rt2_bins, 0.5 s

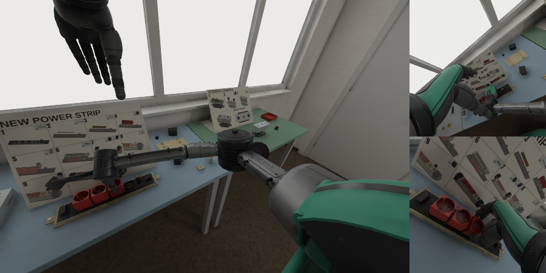R 577 9 53, 2 1 -100, 100 1 2, 38, tips 14 20 124, 24 73 125, 6 73 125, -11 43 56, -22 42 51. L 490 -73 425, 0 0 -100, -100 0 0, 96, tips 15 12 123, 21 -106 124, 4 -106 125, -13 -107 122, -28 -104 102. Base. Camera 142 -52 509, 66 -51 -55, -57 -82 9

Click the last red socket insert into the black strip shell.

0 127 125 143 128 128 125 127 128 119 129 128 135 128 128 136 129 128 128 129 128 127 129 128 128 128 128 128 128 0 128 128 128 128 128 128 128 128 128 128 128 128 128 128 128 128 128 128
